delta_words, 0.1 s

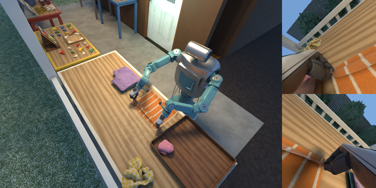R -24 1123 864, 2 100 1, -91 2 -42, 0, tips 14 41 124, 21 48 125, 5 43 122. L 192 1125 591, 1 100 2, 59 -2 81, 0, tips 10 -45 123, 21 -51 126, 4 -56 124. Base. Camera 1970, 3 77 64, 100 -4 0

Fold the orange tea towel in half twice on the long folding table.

R right 3 up 5 away 2 ccw 1t504525488i498483492m500498498 L right 2 up 4 away 2 tipaway 0t508479490i498517492m501506497 B500500500
